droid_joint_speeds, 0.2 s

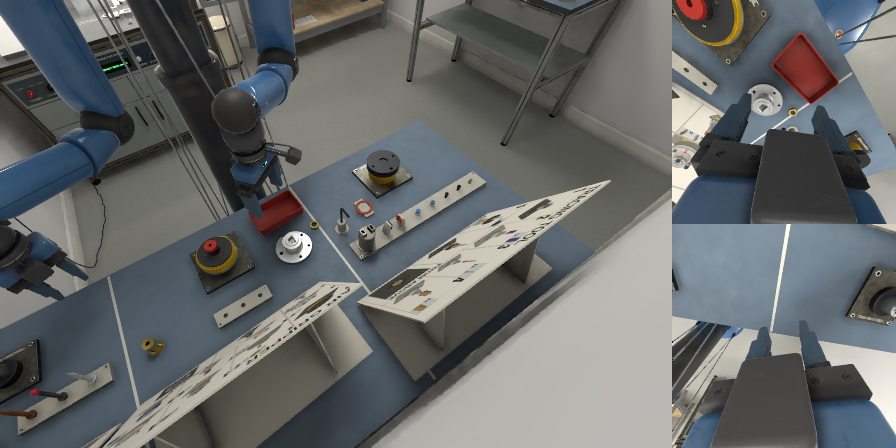R joints 45 -2 111 0 -110 -66, 319 -454 117, 0 1 -100, 36 -93 -1, 42. L joints -38 5 107 0 -112 -106, 377 -20 141, 0 -1 -100, -58 81 -1, 88. Torso joints 820. Base. Camera 862 -121 680, -50 28 -82, 56 83 -5

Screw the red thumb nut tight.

[0.00, 0.00, -0.01, 0.00, 0.00, 0.00, 0.55, 0.25, -0.21, 0.26, -0.03, -0.06, -0.26, 0.00, 0.000, 0.000, 0.000, 0.00]
